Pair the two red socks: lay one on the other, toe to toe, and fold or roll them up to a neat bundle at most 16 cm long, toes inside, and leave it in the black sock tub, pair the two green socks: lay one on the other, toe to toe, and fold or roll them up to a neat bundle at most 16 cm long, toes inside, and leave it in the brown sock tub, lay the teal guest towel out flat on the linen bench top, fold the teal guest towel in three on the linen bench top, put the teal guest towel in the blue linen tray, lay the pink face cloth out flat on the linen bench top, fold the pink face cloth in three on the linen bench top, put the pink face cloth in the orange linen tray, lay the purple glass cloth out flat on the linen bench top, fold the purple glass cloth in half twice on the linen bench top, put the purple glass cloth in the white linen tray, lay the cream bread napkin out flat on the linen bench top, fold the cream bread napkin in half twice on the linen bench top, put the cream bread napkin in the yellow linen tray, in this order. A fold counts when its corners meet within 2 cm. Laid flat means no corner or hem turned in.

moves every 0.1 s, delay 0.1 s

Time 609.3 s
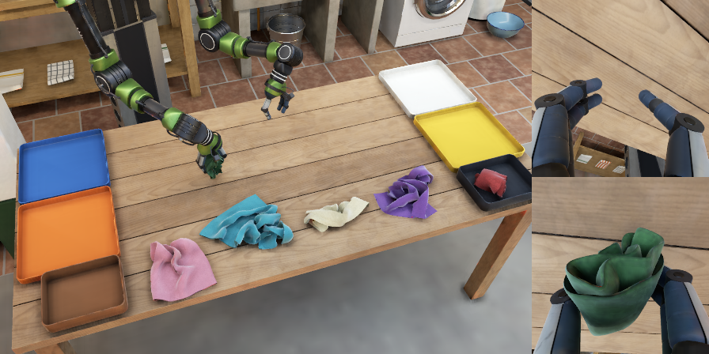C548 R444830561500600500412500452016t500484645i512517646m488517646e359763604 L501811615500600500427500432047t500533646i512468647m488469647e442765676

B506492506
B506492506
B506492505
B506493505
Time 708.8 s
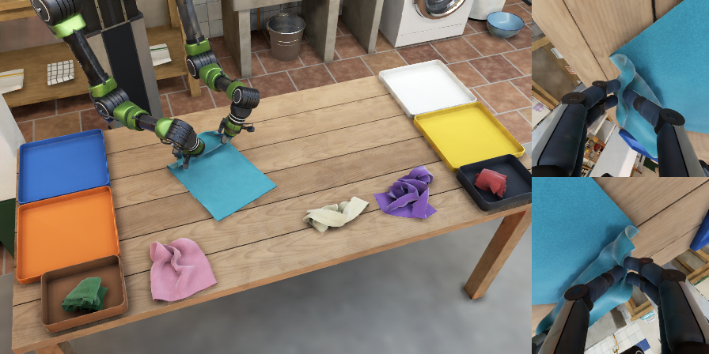C548 R417828575461578548410458495000t500497645i512512646m488514646e354787601 L451827601460579547483544412003t500511645i512492648m488491647e429789664

R513521483505502506500 L514520483507498504500
R509518487504501505500 L510518488506498502500
R506514491503501504500 L508514491504499501500
R503509495 L505509495
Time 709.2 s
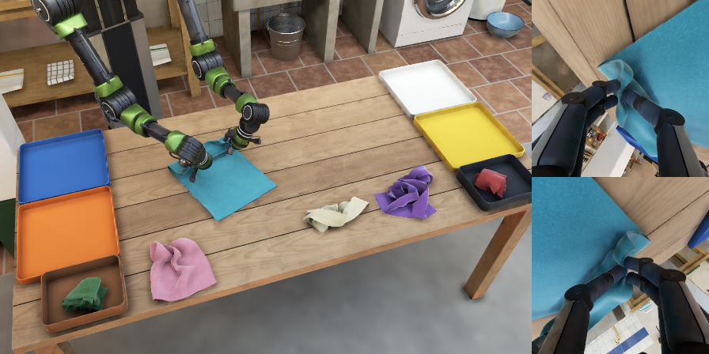C548 R422835569456572554413451493000t500497645i512512646m488514647e362781593 L456833596456572553483551416003t500511645i512492648m488491647e435783654

L502504498501500500500
hold
R499500500
hold
hold
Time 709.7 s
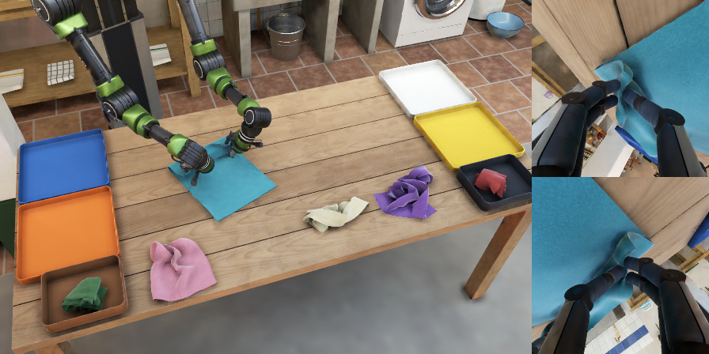C548 R422836568455571555414450493000t500497645i512512646m488514647e365779591 L457835595455571554482552417003t500511645i512492648m488491647e437782651

R500499499i500496498m500494498 L500499499t500492497m500507497
R501499498t500498499i500502499m500500499 L501499498t500499499i500500498m500499499
R503498496t500481501i500514500m500512500 L503498496t500513501i500485500m500486500
R504498495t500473501i500521501m500519500 L504498495t500523500i500475499m500477499
R504497494t500472500i500520501m500518500 L505497494t500523500i500476500m500478500
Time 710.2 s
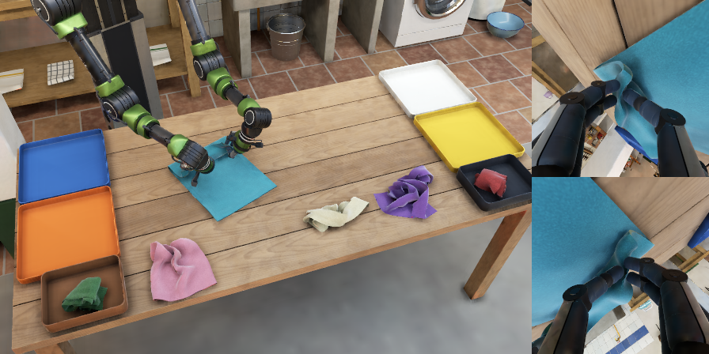C548 R423836567455571555414450493006t500493645i512515646m488516646e365778590 L457835594455571554482552417008t500514645i512489647m488487647e438781651

R504498494i500512500 L505497494t500514499
R504498495m500505500 L504498495
R503498497 Lt500501500
L501499498
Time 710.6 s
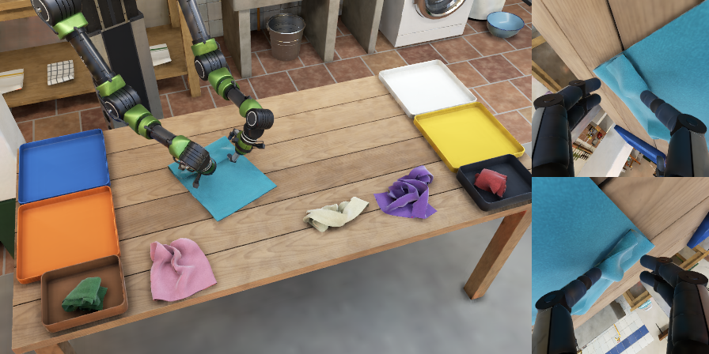C548 R424836565455571555414450493051t500466645i512534647m488533646e367777588 L459834592455571554482552417052t500535645i512466647m488467647e439779648

hold
L500499500
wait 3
L499499501
R498499501 L499498502
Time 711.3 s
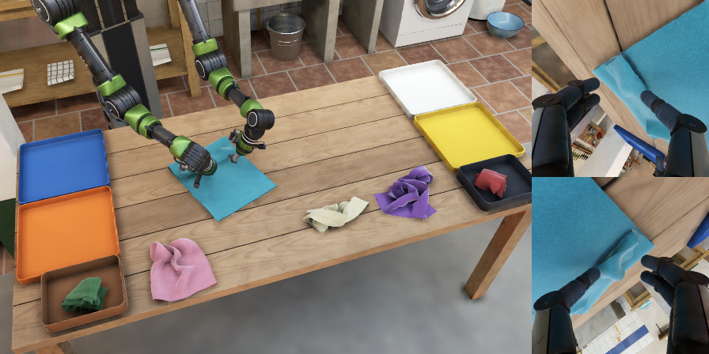C548 R425836565455571554414450493052t500465645i512534646m488534647e368776588 L460834591455571554482552417052t500535645i512465647m488466647e440779648

hold
hold
R499499501
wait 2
R500492494497497493500t500496500i500504500m500504500 L503493499492503500500t500504500i500496500m500496500
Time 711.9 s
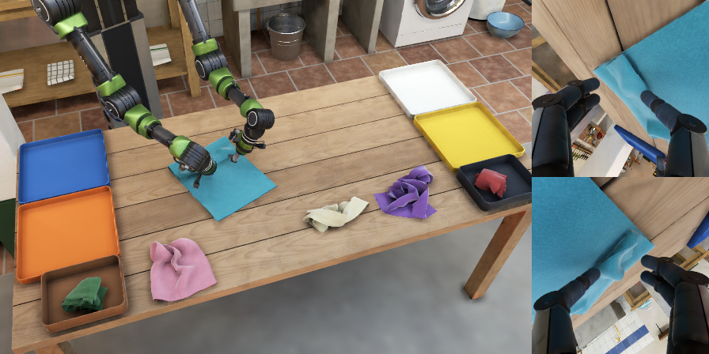C548 R425836565455571554414450493052t500465645i512534646m488534647e368776588 L460834592455571554482552417052t500535645i512465647m488466647e439779648

R500484486494494485500 L509485498484508499500
R499474478489489477500m500504500 L515475498474514496500
R496469474485484472500 L519470499468519493500
R491470474482479471500 L520471503467524489500
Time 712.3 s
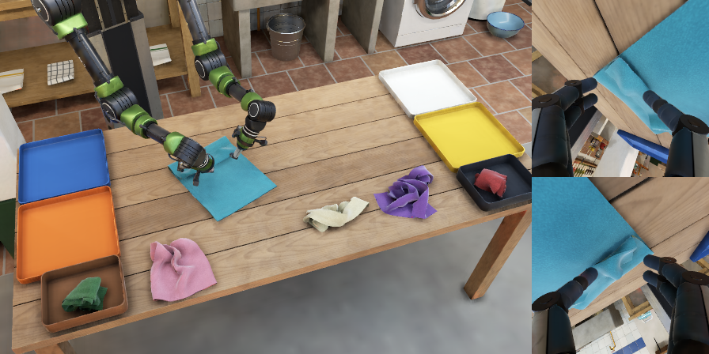C548 R425831560464581546407465490059t500461645i512538646m488538647e364779589 L463830590462581544475537410059t500539645i512462647m488462647e439781651

R487476477480474473500 L521477507469528486500
R484485480478470477500 L520486510473532483500
R483493484476467481500 L520494512476534480500
R484498486475466485500 L519498512480535478500
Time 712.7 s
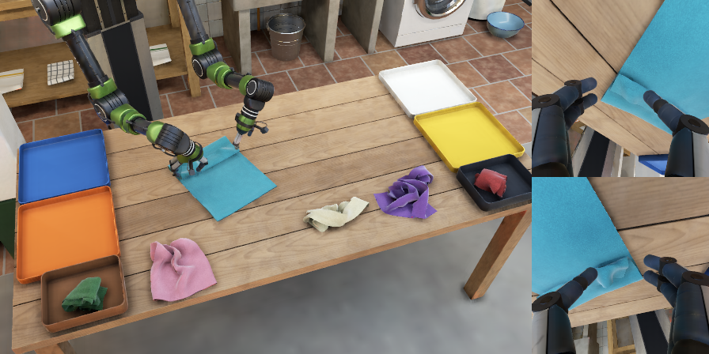C548 R422824552482597518406489467060t500461645i512538646m488538647e355785594 L471823592487597521451512414060t500539645i512462647m488462647e435786660

R484500487475465488500 L518499512482536477500
R486500487475464490500 L517498510484536477500
R487499488474463491500 L516497508485537476500
R490498489474462492500 L513496506487537476500
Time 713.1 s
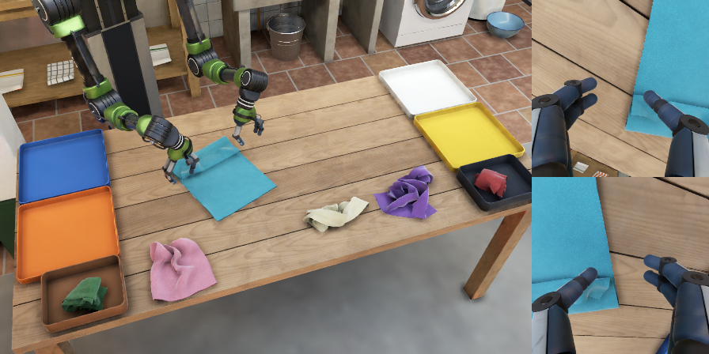C548 R418824546496599486424488437060t500461645i512538646m488538647e347789600 L477823595516599500424513437060t500539645i512462647m488462647e429790669

R492497490474461493500 L511495504489538475500
R495495491475461495500 L508494502491539476500
R497494493475461496500 L507493501492539476500
R500493494475461498500 L505493499493539476500
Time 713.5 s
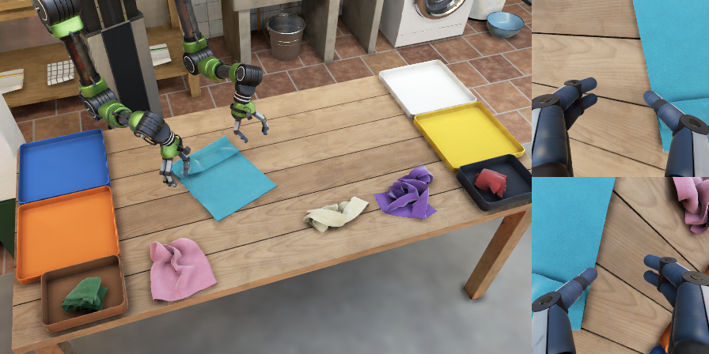C548 R416823542516591461454471416060t500461645i512538646m488538647e341792607 L482821596537590477409530470060t500539645i512462647m488462647e424793676

R502493494475460499500 L503494498495539476500
R504493494476460501500 L502496497497540477500
R506493493476461503500 L502497496500539477500
R505494491475462508500 L503500498504538475500
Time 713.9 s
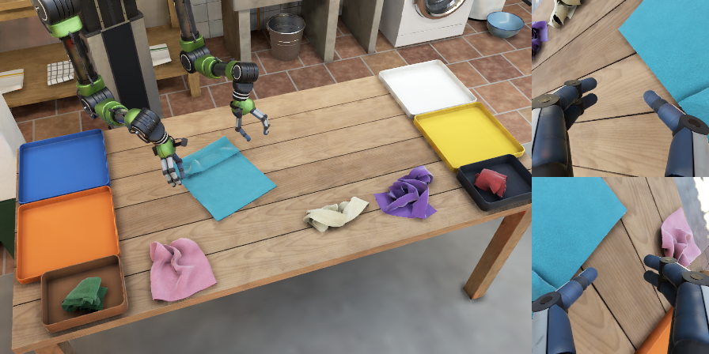C548 R417821539537578449492448415060t500461645i512538646m488538647e336793611 L483820594544577454415553507060t500539645i512462647m488462647e420794680

R503496490474464513500 L506501500509535473500
R499497490473467518500 L508501503513533472500
R497498491474471520500 L509501505516529472500
R496498494481480516500 L506501505513520479500
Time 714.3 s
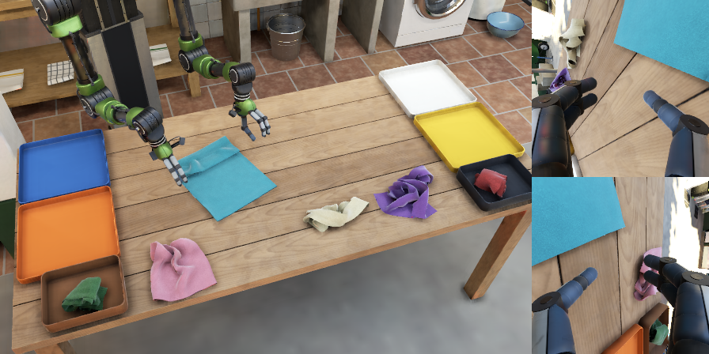C548 R418819536548568445531428438060t500461645i512538646m488538647e336794612 L486820594545569443444571542060t500539645i512462647m488462647e418794682

L503500503
hold
hold
hold
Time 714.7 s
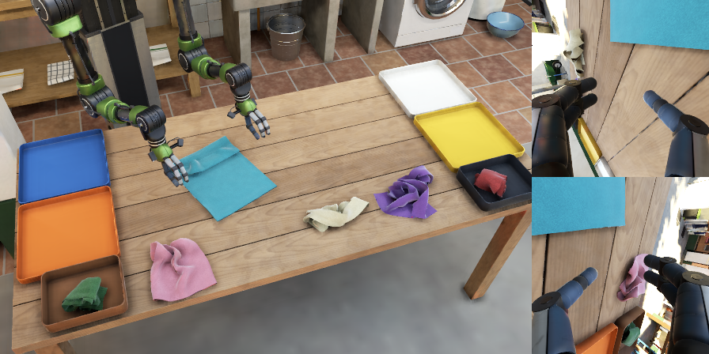C548 R417819535548566443546425452060t500461645i512538646m488538647e336794613 L487820595547568444461573555060t500539645i512462647m488462647e418794682

hold
R497499498492491509500 L503498503507508491500
R494498496485483518500 L505498505515517482500
R492497496480476526500 L506496507521524476500
R492497499480473529500 L504496507524528475500
